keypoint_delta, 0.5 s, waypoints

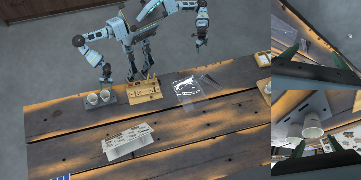R -256 1810 795, -8 77 -63, 100 5 -7, 74. L 617 1744 1184, 24 94 -25, 71 1 71, 110. Base. Camera 2741, 0 92 40, 100 0 0

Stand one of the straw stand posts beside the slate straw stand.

R649455531577528516502527567 L500500500 B500500500
